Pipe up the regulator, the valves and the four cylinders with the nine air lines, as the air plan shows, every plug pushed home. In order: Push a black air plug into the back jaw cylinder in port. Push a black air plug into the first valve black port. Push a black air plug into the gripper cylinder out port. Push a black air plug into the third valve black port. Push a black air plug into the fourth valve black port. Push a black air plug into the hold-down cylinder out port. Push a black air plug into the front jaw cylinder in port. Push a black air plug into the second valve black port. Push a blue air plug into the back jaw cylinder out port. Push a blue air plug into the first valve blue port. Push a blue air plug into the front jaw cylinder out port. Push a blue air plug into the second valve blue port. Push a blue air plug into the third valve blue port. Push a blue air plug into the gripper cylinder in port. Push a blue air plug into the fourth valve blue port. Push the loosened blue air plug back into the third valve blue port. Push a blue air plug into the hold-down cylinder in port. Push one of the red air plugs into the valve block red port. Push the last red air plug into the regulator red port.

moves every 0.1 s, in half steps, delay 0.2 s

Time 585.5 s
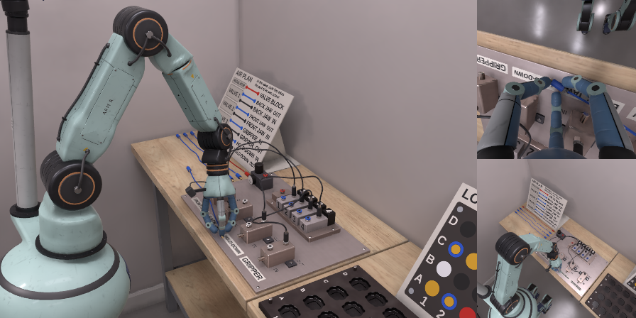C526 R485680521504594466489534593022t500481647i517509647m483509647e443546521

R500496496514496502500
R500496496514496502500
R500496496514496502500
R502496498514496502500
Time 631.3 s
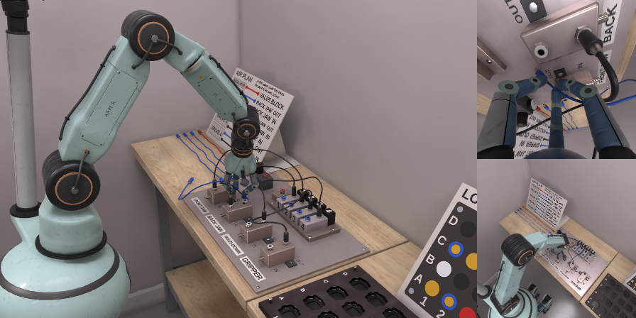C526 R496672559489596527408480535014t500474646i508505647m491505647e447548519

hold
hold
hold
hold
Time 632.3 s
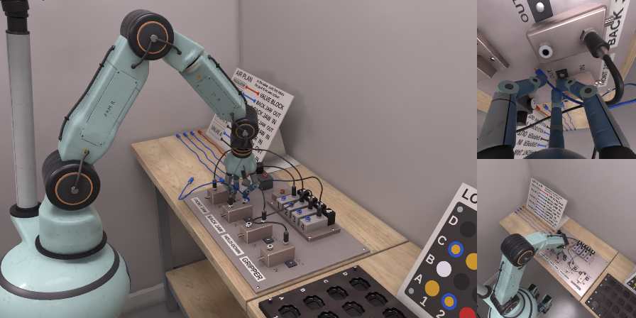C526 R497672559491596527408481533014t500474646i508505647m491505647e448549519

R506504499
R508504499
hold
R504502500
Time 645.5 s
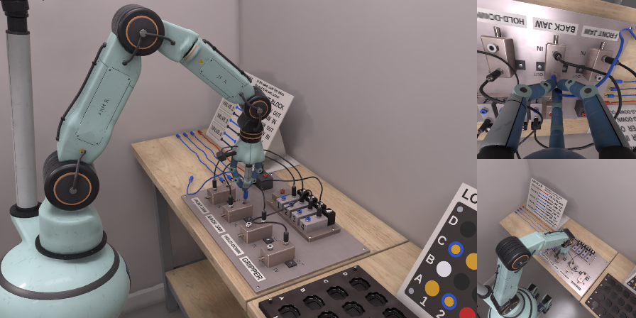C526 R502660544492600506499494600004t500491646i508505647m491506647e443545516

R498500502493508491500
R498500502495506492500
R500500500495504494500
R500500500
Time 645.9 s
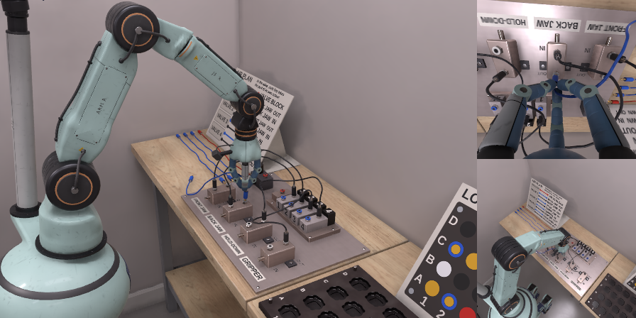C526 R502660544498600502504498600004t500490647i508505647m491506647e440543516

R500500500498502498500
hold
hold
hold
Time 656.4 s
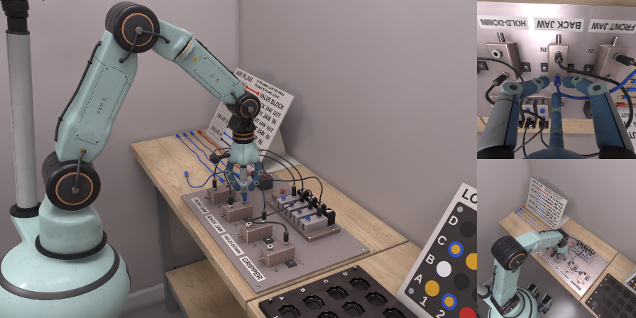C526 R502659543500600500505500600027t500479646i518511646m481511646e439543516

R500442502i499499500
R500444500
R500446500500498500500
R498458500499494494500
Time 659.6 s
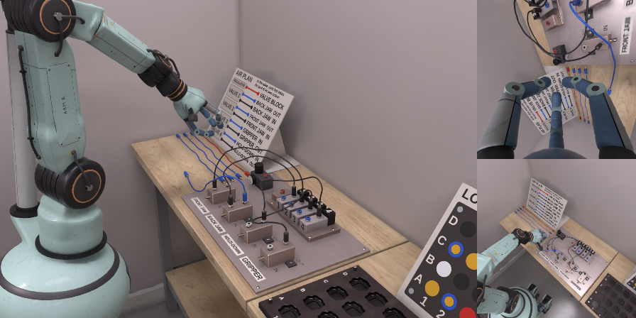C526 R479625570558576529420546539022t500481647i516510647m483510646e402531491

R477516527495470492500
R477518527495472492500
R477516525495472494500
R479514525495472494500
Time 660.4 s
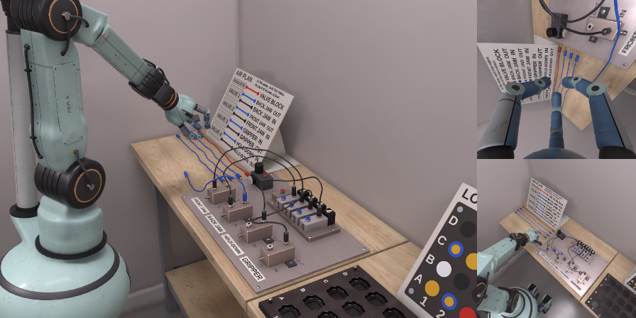C526 R469632582549573547417556498022t500481647i516510647m483510646e405531494

R484518522496474496500
R484520522494472497500
R487520524494474499500
R487522526494474499500
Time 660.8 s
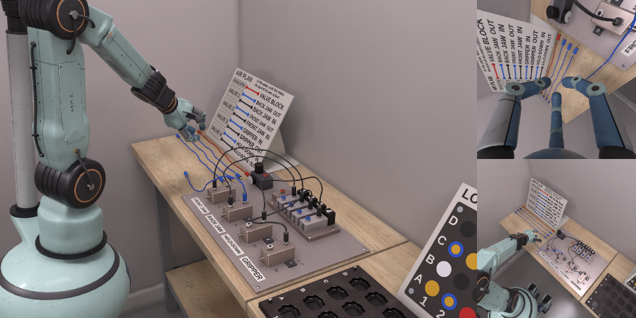C526 R465636587541575553421558479022t500481647i516510647m483510646e407532498

R487524524494474499500
R487526524492474499500
R487526524492474499500
R487528526492474501500
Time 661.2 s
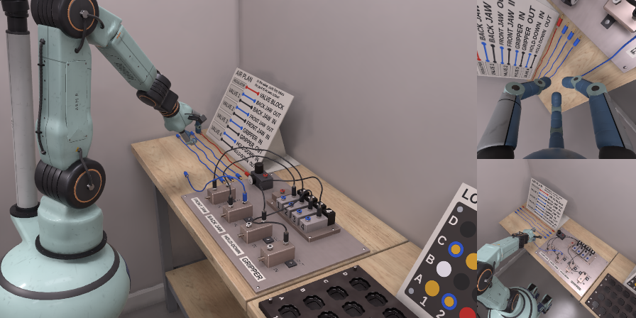C526 R462642593530578555429557459022t500481647i516510647m483510646e411532504

R489528523492474501500
R491528523490474501500
R490530521490474501500
R490530519490474501500
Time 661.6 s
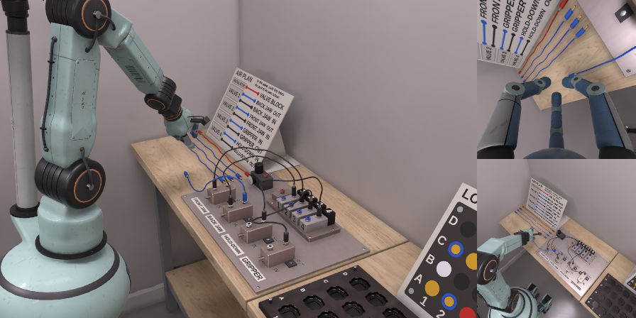C526 R459649598519582555438553442022t500481647i516510647m483510646e416534511

R490530519490474501500
R492530519490474501500
R492530519490474501500
R494530517490474501500
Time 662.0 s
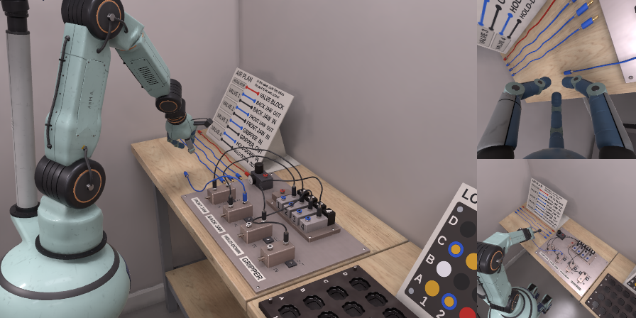C526 R457655602509585552449548429022t500481647i516510647m483510646e421537519

R496530517490474501500
R496532517490474501500
R496534515490476501500
R495534513490474501500
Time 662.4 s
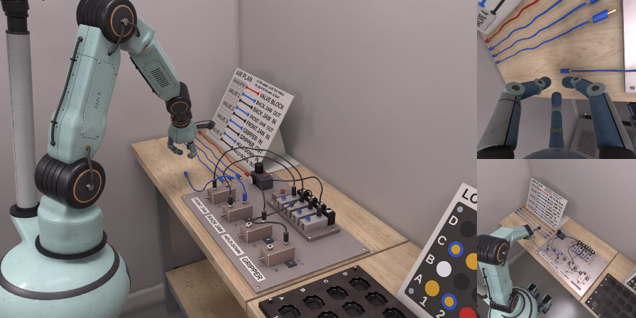C526 R455662605499589545464542417022t500481647i516510647m483510646e426541527

R495534513490474501500
R496536515488474499500
R498536514488474499500
R498536514488472499500
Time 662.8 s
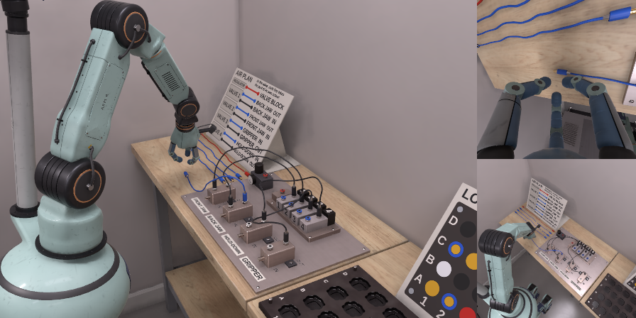C526 R454669608490593537481535408022t500481647i516510647m483510646e431546535

R500536514488474499500
R499528510492480497500
R500520504494486499500
R500510502
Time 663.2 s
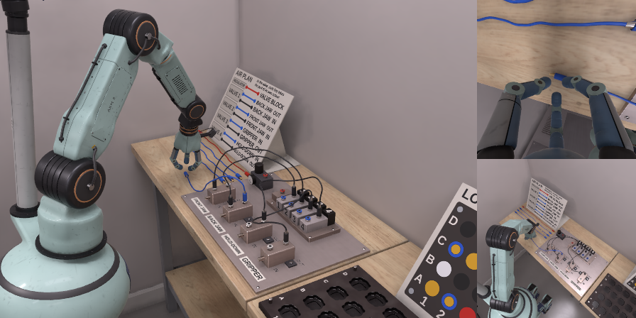C526 R454677610485595526499526404022t500481647i516510647m483510646e435553543

R500504500
hold
hold
hold
hold
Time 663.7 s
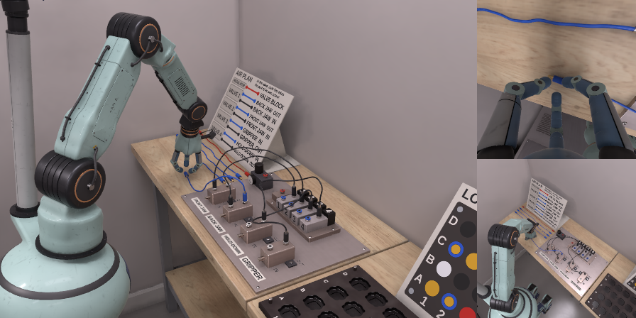C526 R454678610485596525501525403022t500481647i516510647m483510646e435554544

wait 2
R500502500e503496506
Re508490513
R500502500e510484519
Re513480523
R498504500500498500500e513478527
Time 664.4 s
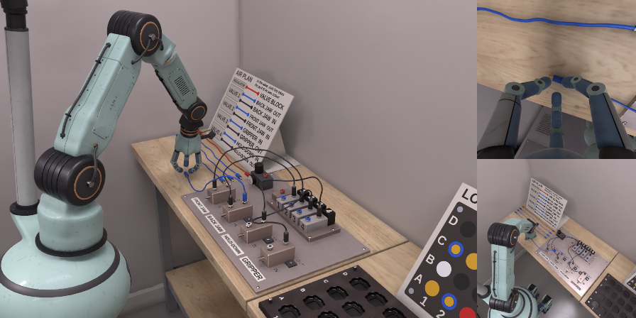C526 R454678610485596525501525403022t500481647i516510647m483510646e437552546

Re516476530
R500502500e516476530
R500500500e513478527
R500500500e511482523
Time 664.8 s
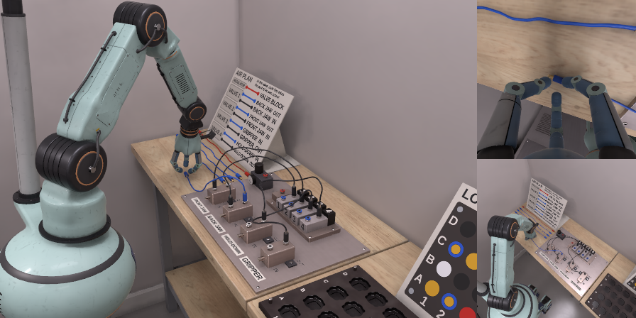C526 R453678611485596525502525403022t500481647i516510647m483510646e440547552

Re508486517
R500498498
R500500498
R498500498
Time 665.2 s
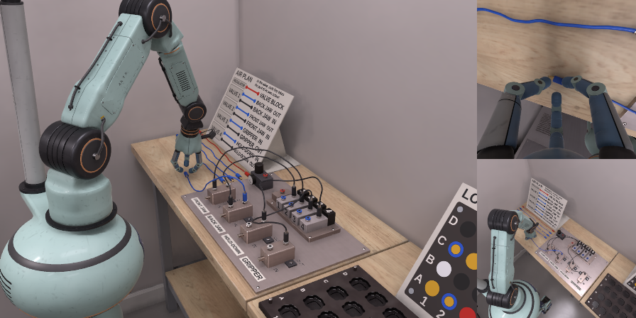C526 R454678611484596525502525403022t500481647i516510647m483510646e442544556

hold
hold
hold
R500498504500496496500
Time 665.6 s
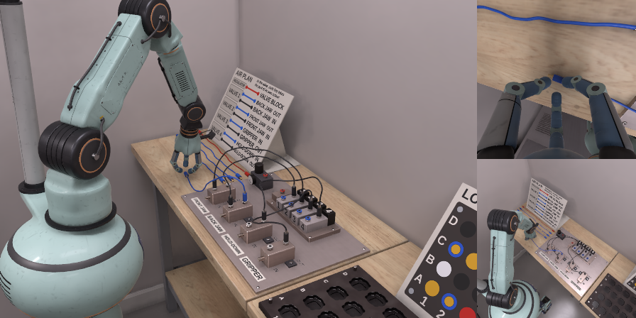C526 R453678610485596525502525403022t500481647i516510647m483510646e441544555

R498498504499492494500
R496500504497488494500
R496502504497484492500
R498502504497482490500
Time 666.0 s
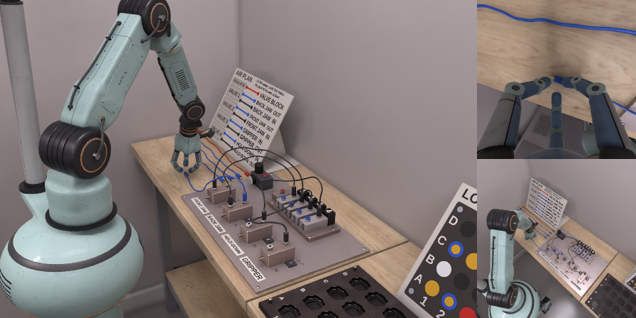C526 R453678611486596523508524403022t500481647i516510647m483510646e441544556

R498502504497482490500
R496504504497484490500
R498504504497484490500
R500506504497486494500
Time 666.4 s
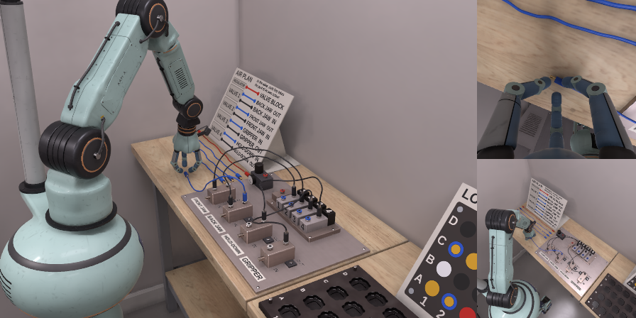C526 R453679612490598519523521405022t500481647i516510647m483510646e439544558

R500510502500488496500
R500510500500494496500
R500506500
R500504500
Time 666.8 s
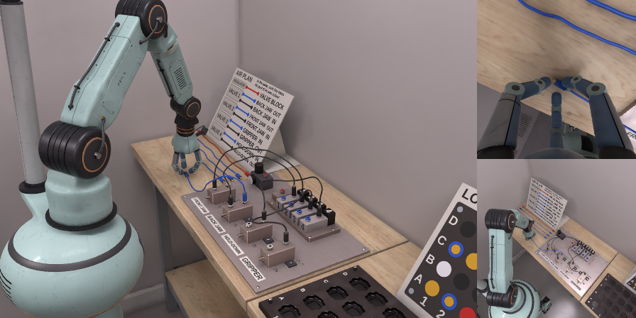C526 R453681612493598517531519407022t500481647i516510647m483510646e438546559

hold
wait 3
R500502498
R502506496500498500500
R502506496
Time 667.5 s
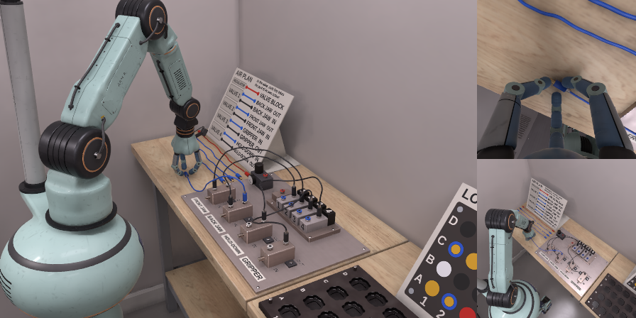C526 R453681612493598517531519407022t500481647i516510647m483510646e438546560

R500504500
R500504500
R500504500
hold
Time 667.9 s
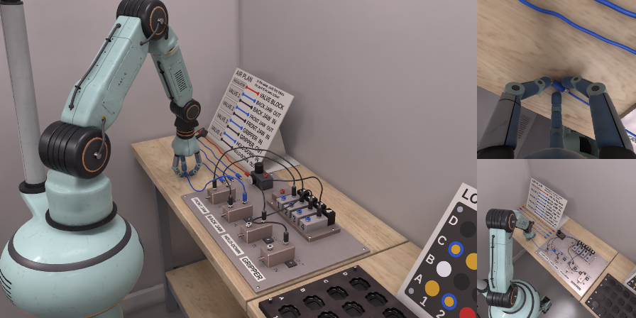C526 R453683612493598517532519407022t500481647i516510647m483510646e439547560

hold
hold
hold
Ri501500500
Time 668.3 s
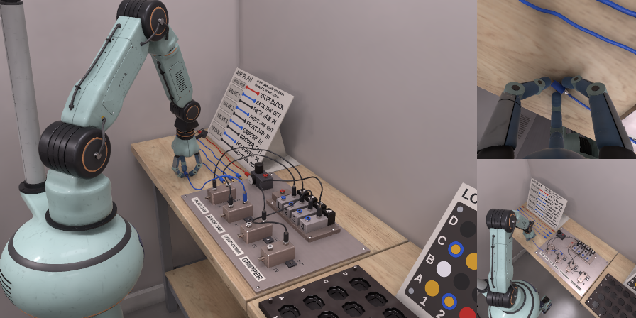C526 R453683612493598517532519407022t500481647i516510647m483510646e439547560

hold
hold
Ri493496500m507496500
Rm507496501
Rm507496500
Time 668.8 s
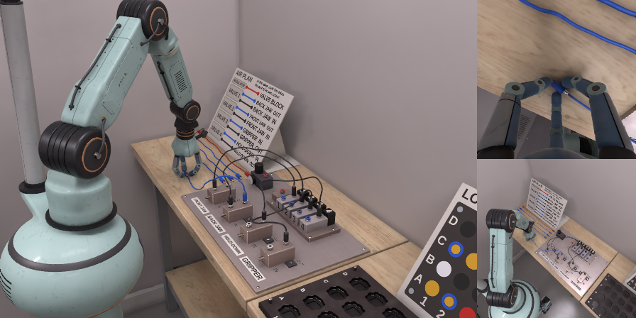C526 R453683612493598517532519407021t500481647i516509647m484509647e439547560

Ri493496500m507496499
Rm510495497
Ri492496499m511495496
Ri489496497m513496495
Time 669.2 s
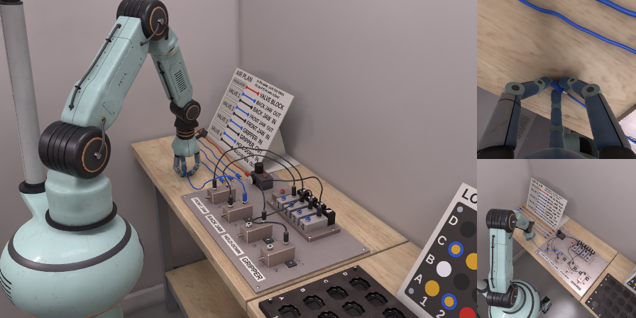C526 R453683611493598517532519407014t500481647i512506649m488505648e439547560

Ri486496494m516496493
Ri486497493m517498492
hold
hold
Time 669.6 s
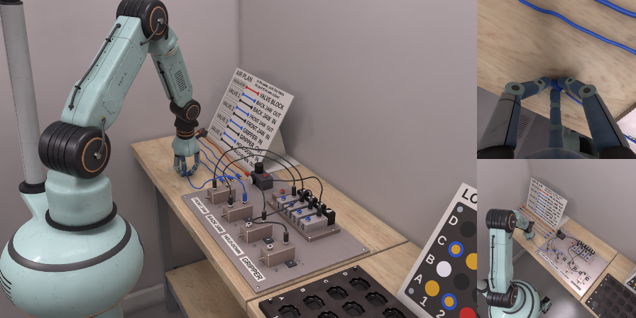C526 R453683611493598517532519407013t500481647i511504649m488504648e439547560

R500500502i496502497m505501497
R500496502i495503497m506502497
R500490500i494504497m507503496
R502486498i489502495m510502495
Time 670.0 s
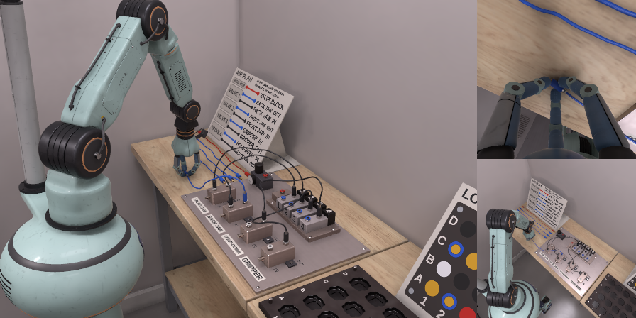C526 R453682612493598517532519407015t500481647i513506648m488506648e439546560

R502484498i485499493m512500494
R502482498i483496492m514497494
R502482496
R501484494
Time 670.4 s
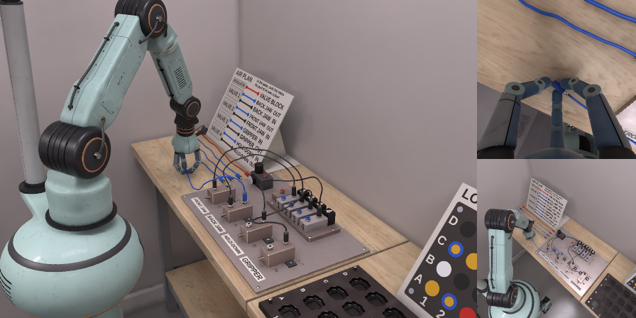C526 R453678611493598517532519407015t500481647i512509648m489507647e438544558

R502490496i494494498m505496499
Ri492491497m508494498
Ri492491497m509494497
R500500500i489493495m513495495
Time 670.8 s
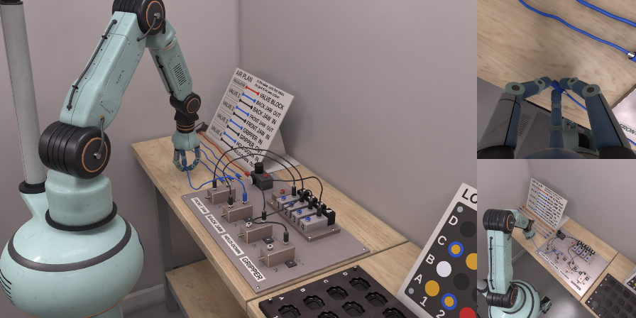C526 R453677610493598517532519407014t500480647i512504648m488504648e438543556

Ri486495493m515498493
Ri483499492m516501492
hold
R500502498504500502500
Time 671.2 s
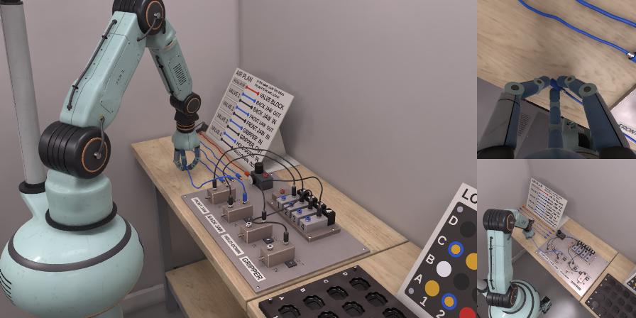C526 R453677610493598517532519407013t500480647i512503648m489504648e438543556

R500502498508500503500i494503497m504502498
R502504496513500507500i492505497m507502497
R504506496515500508500i491506496m509502495
R504506496517498508500i488504495m513500494
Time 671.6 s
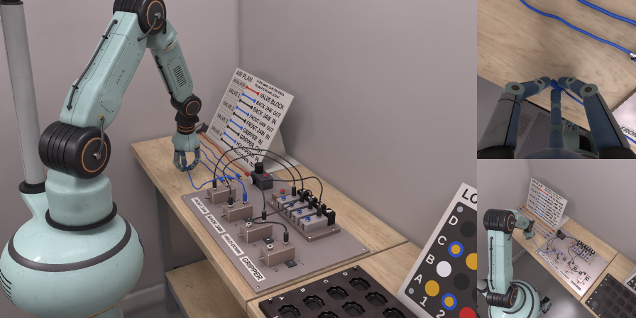C526 R453677610490596524531526409015t500481647i512507648m488507648e439542555

R502506496517498506500i486500493m515498492
R502506498517500506500i484496492m516497493
R502506498517500508500
R502506496519498508500
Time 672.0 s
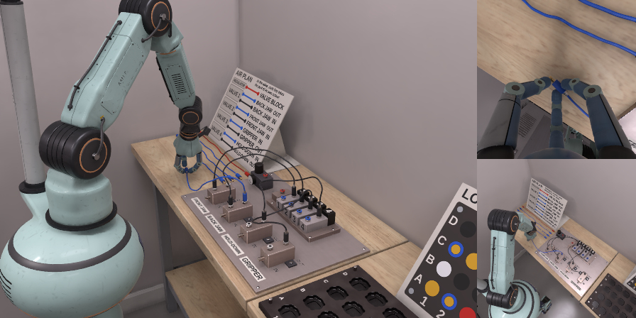C526 R454678610485593534530537412016t500481647i512510648m489507647e443543554

R502506496519498508500
R502506498517498508500
R502508498517498508500
R502508496517498508500
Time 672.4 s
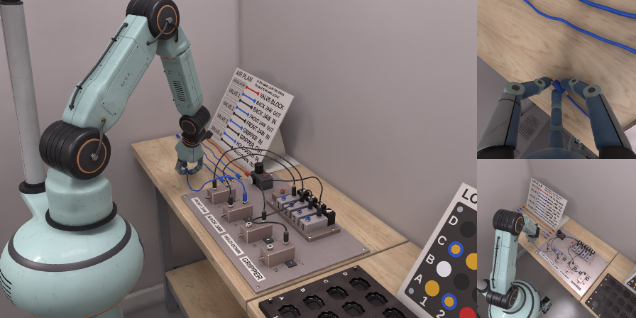C526 R454680609479587546528550418015t500481647i512510648m489506647e448545553

R502508496517498508500
R502506498517498508500
R502508498517498510500
R502508498517498510500
